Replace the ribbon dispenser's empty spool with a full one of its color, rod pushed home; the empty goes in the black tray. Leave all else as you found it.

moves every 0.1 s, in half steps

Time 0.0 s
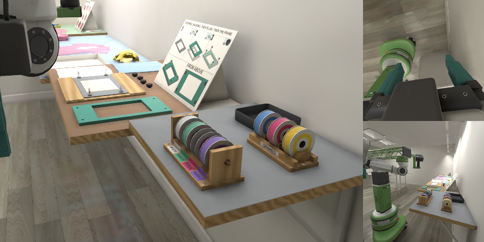C521 R463535311500600500535500406094e385506334

R500500500500500500464
R511500509500496500500e504488501
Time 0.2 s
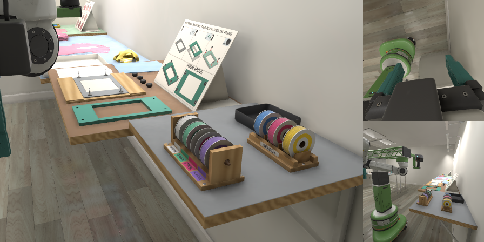C521 R463535311500600500535500406093e385506334

R530502522500490500500e516472499
R553506539500480500500e526446502
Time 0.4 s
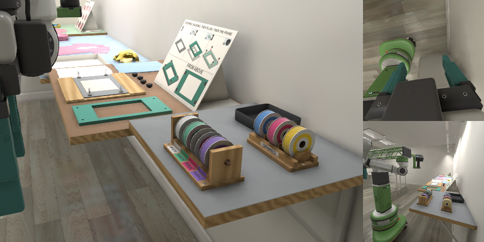C521 R467535314500600500540500408076e387503334

R569510555500472500500e539448498
R579514567500468500500e554472486
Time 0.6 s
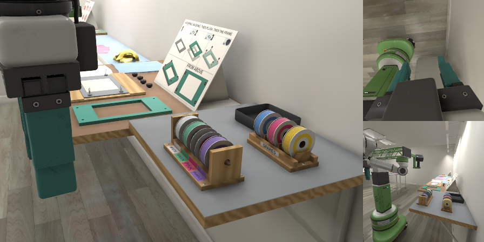C521 R475537321500600500549500413058e391497333

R586516575500464500500e570492477
R584516582500464500500e574500476
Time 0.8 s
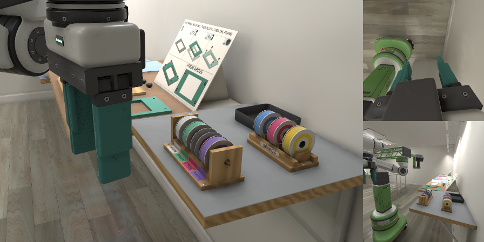C521 R484538329499600500561500421058e398496331

R579514588499464498500e577500479
R572516592501462497500e579498485
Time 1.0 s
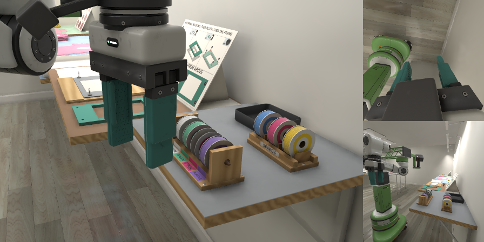C521 R492540338500600499571500429058e406496329

R567520594502462499500
R562522598500462500500
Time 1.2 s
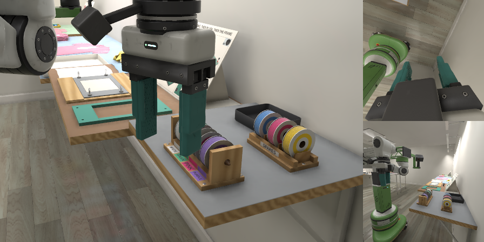C521 R499542348500600500580500440058e415496327

R557518603500462500500
R548516606502462499500e587496501
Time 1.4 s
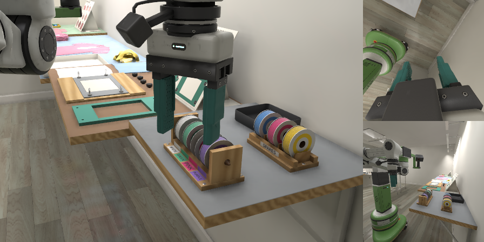C521 R505544359499600500588500452058e425497326

R539516605502464499500
R531516608500464500500
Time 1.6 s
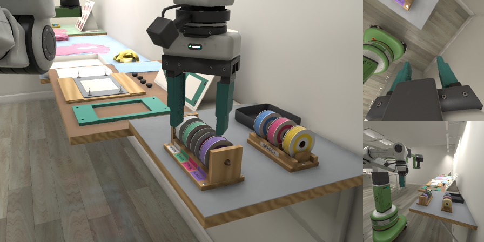C521 R509546370499600500593500464058e433496327

R527516615500464500500
R518514620502464499500
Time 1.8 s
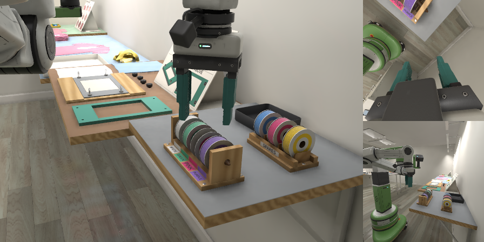C521 R512548383499600499597500477058e444496328

R508512620502464499500
R502512615502466499500
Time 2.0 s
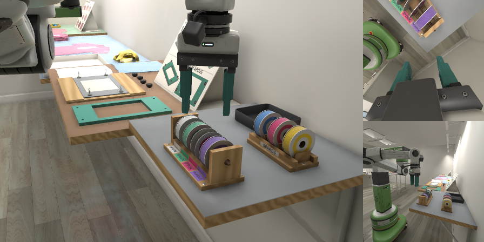C521 R513549395499600500599500490058e454496330

R499512612502466499500
R497512613500466500500
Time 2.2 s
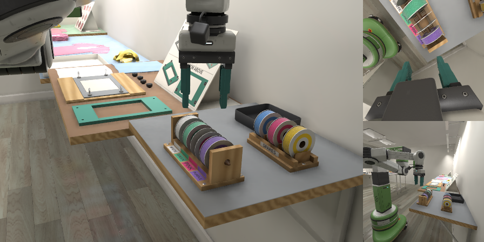C521 R513550407500600500600500502058e463496334

R494512616500468500500
R492514616502468499500e592492562
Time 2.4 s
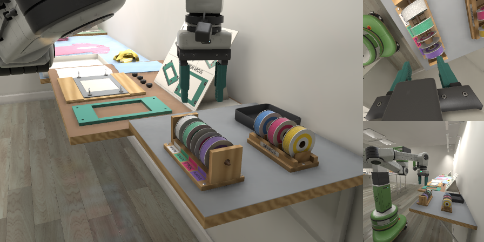C521 R512552419500600499599500514058e474496340

R489514613502470499500e588492570
R488514605500472500500e583496574
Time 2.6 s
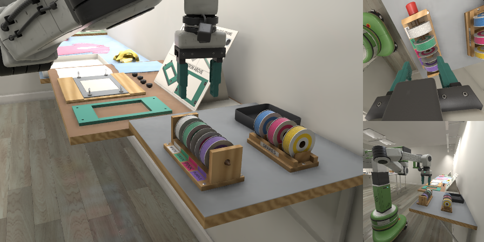C521 R511553431500600499597500525058e483495347

R486514591500476500500e569500568
R486510574502480499500e552502557
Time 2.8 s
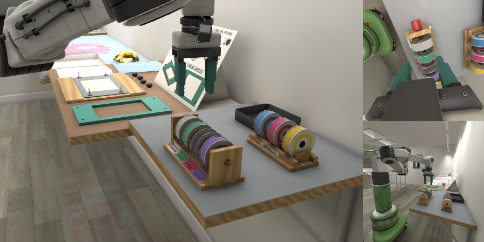C521 R510555440500600499594500533058e491495355

R486508559502484499500e538498546
R490504539502490499500e525500532
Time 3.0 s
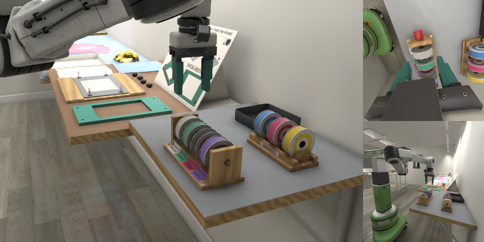C521 R508556446500600500593500538058e496495360

R495502516e509498514
Re501500502
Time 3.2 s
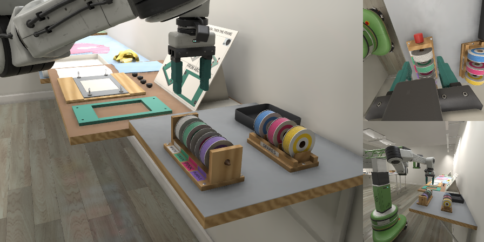C521 R508556447500600500592500539058e497494362

hold
R500498500500500500489
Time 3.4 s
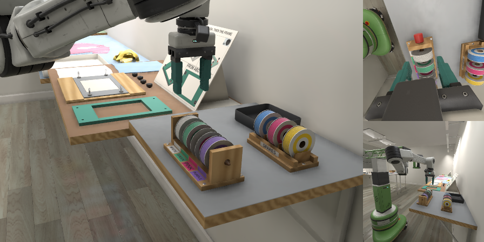C521 R508556447500600500592500539058e497495362

R494508508
R488524521
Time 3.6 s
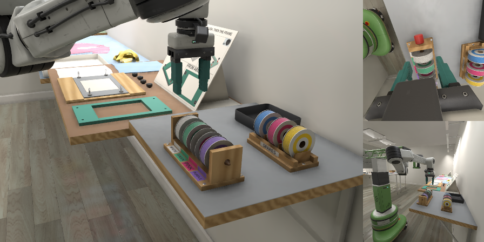C521 R507557448500600500592500539051e498495362

R480550534
R474578542
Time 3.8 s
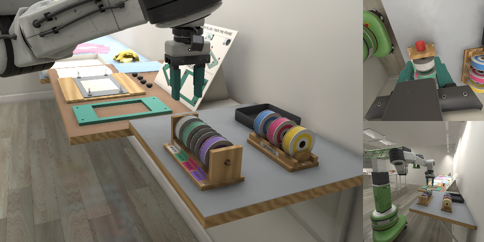C521 R505563452500600500592500539047e501497366

R478590535
R487586519e526548523
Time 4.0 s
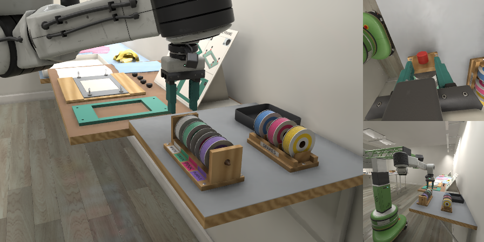C521 R503573456500600500592500539047e505502370

R496568506
R498548501
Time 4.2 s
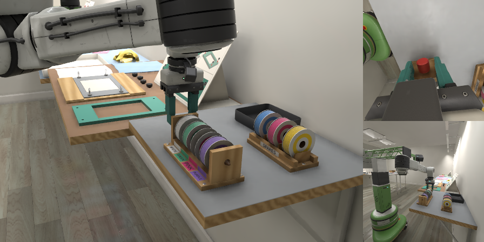C521 R503580456500600500592500539047e507507371

R497528499
hold
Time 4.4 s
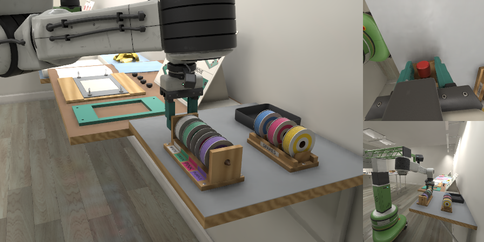C521 R502583456500600500592500539047e507509371

hold
R500498500500498500466
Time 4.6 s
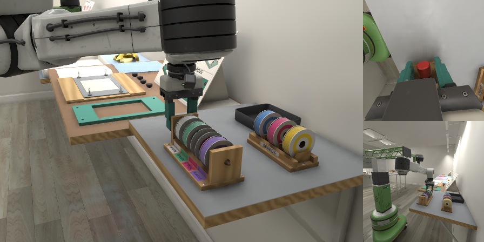C521 R502583456500600500592500539047e507509371

hold
R500498500500500500500
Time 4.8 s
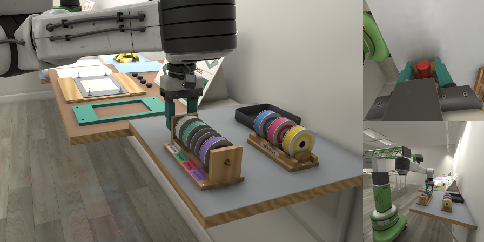C521 R502583456500600500592500539043e507509371

hold
R500500500
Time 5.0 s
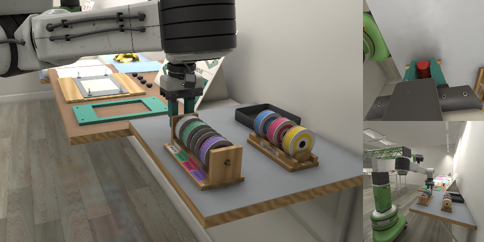C521 R502582456500600500592500539027e507509371

hold
hold
hold
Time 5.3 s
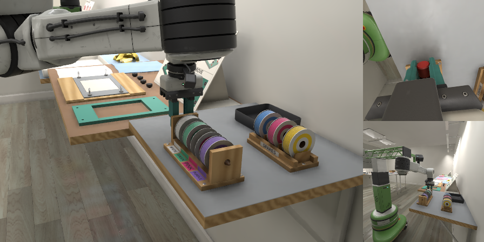C521 R502582456500600500592500539026e507509371

R494500519
R483500539
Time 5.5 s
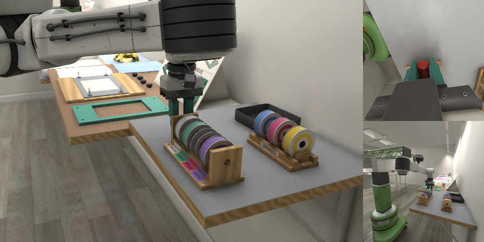C521 R502582457500600500592500539026e508510373

R473500566
R468500582e536498589
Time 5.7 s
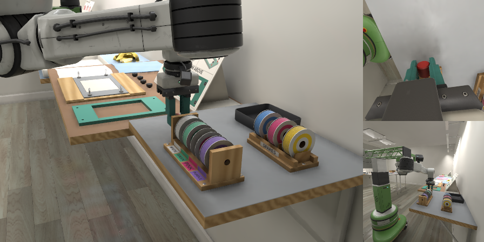C521 R499582463500600499592500539026e512510380

R465502587
R466502581499498498500
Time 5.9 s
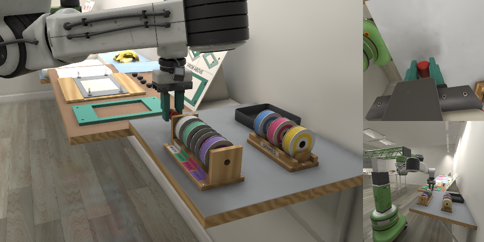C521 R496583473500600499592500538026e515510391

R474502561497498499500
R484502541497498499515
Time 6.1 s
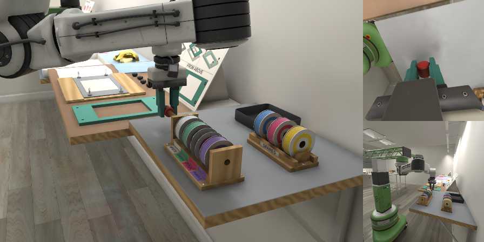C521 R493583480500600498592500539026e517510400

R492500521
hold
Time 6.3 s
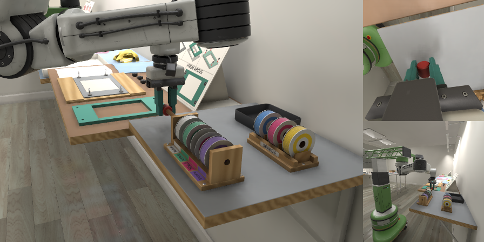C521 R492583482501600497592500538030e518510403

hold
hold
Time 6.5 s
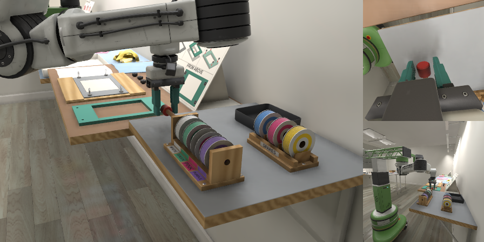C521 R492583482501600497592500539041e518510403

hold
hold
hold
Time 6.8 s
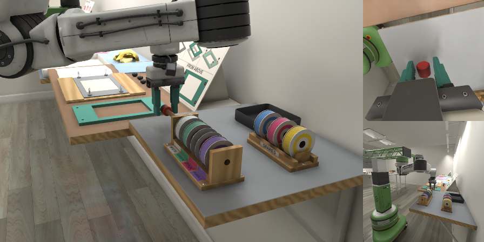C521 R492583482501600497592500539041e518510403

R499480498
R497458499500502500500
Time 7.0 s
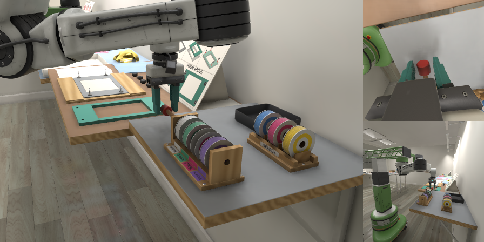C521 R492580482501600498592500539041e518510403

R498438501500512500500e492456494
R500432500502522499491e489452491
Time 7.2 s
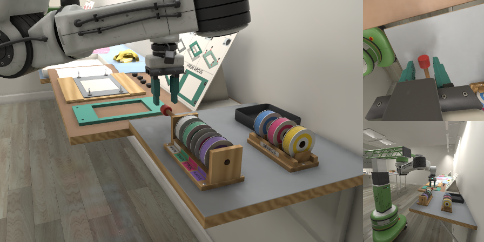C521 R492574482501600498594500534041e517505402

R504436494502530499500e486454483
R506448487503536501500e486462475
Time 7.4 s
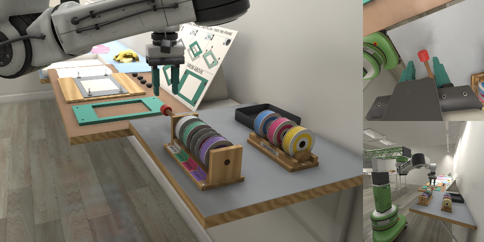C521 R492567481501600499597499523036e516500401

R508458480503540501500
R512466471503540501500
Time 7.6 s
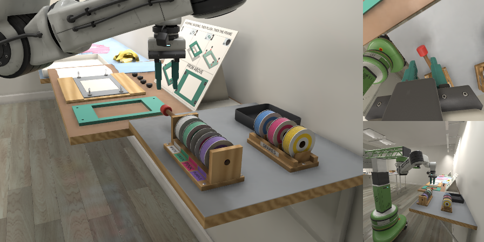C521 R493563479500600500600500508032e514497397

R517478461501540502500
R522488453500540500500
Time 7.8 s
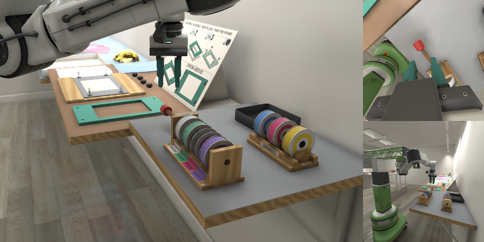C521 R495561475500600500600500493032e512495392

R525496441500538500500
R529500434500538500500e469492426
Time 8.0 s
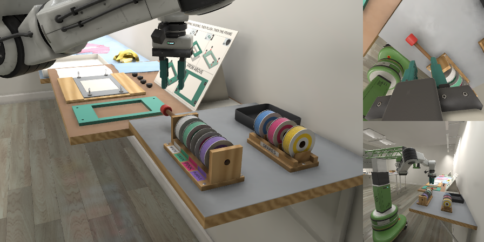C521 R498561468500600500598500479032e510494385

R530502431500540500500e466492427
R529502434500540500500e465494432
